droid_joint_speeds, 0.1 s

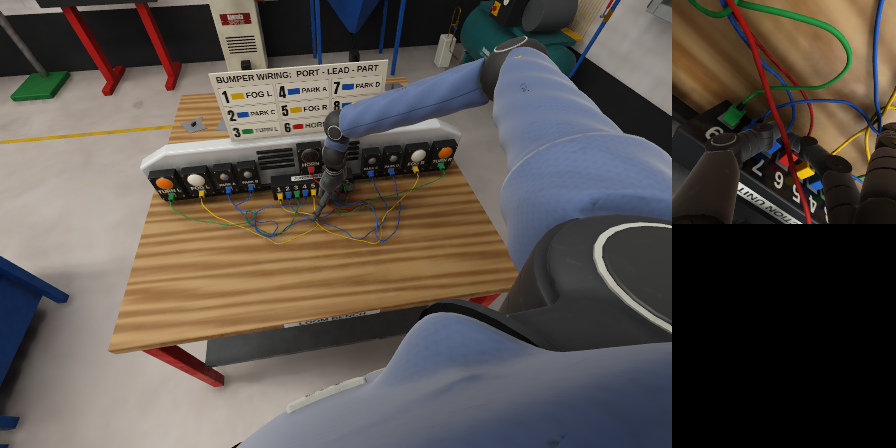R joints 80 50 -112 90 -54 -18 20, 801 -431 899, 21 -9 -97, -30 94 -15, 57, tips 0 -12 177, 15 125 157, -15 11 178. Torso joints 944. Base. Head -30 53. Camera 122 -47 1752, 52 -30 -80, -51 -86 0

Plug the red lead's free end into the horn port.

[-0.01, -0.05, 0.02, -0.13, 0.01, 0.06, -0.06, 0.62, 0.000, -0.010, 0.000, 0.000, 0.000, 0.000, 0.000, 0.000, 0.000, 0.000, 0.000, 0.000, 0.00, 0.00, 0.00]
